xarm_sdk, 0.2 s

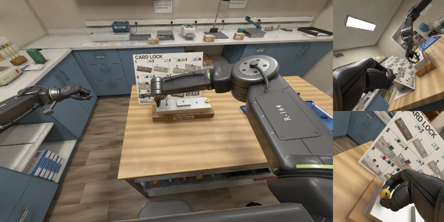R 602 2 94, -1 1 -100, 100 -5 -1, 20, tips 13 22 104, 21 54 106, 5 55 106, -8 35 48, -18 35 44. L 598 321 170, 29 -62 -73, -24 69 -68, 0, tips 29 -54 85, 17 -35 54, 4 -34 54, -8 -32 49, -19 -32 46. Base. Head -5 48. Camera 135 -4 550, 66 -6 -75, -9 -100 0
right.set_servo_cartesian([601.9, 1.5, 94.1, -179.6, -0.6, 87.1])
right.set_gripper_position(208)
right.move_thumb(12.7, 22.2, 104.1)
right.move_index(21.3, 54.0, 105.5)
right.move_middle(4.9, 55.1, 105.8)
right.move_ring(-8.3, 35.2, 47.5)
right.move_little(-18.2, 34.6, 43.6)
left.set_servo_cartesian([598.0, 321.1, 170.1, -136.9, 2.9, -157.9])
left.set_gripper_position(0)
left.move_thumb(29.4, -54.5, 85.5)
left.move_index(16.9, -34.7, 53.6)
left.move_middle(4.4, -34.0, 53.7)
left.move_ring(-8.2, -31.8, 49.2)
left.move_little(-18.7, -31.7, 46.0)
base.move(0.0, 0.0, 0.0)
head.move(-4.9, 48.0)

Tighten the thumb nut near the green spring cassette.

right.set_servo_cartesian([600.4, 1.5, 94.1, -179.5, -0.5, 87.0])
right.set_gripper_position(231)
right.move_thumb(12.7, 20.2, 104.1)
right.move_index(21.0, 54.4, 105.2)
right.move_middle(4.8, 55.4, 105.6)
right.move_ring(-8.4, 33.9, 47.6)
right.move_little(-17.6, 33.8, 44.3)
left.set_servo_cartesian([597.6, 320.9, 170.3, -137.0, 3.0, -157.9])
left.move_thumb(29.0, -55.2, 85.4)
left.move_index(16.9, -34.7, 53.4)
left.move_middle(4.4, -34.0, 53.6)
left.move_ring(-8.4, -32.0, 49.7)
left.move_little(-18.3, -31.2, 45.9)
base.move(0.0, 0.1, 0.0)
